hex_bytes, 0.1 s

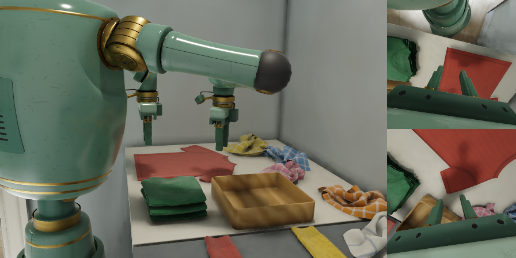R 89 301 1036, 0 100 0, 38 0 92, 40. L -142 293 1064, -1 100 -2, -21 1 98, 40. Base. Camera 1222, 0 24 97, 100 -1 0

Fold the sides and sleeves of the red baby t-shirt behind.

80F7FC82E800800800A31802800826800800800A36800800800
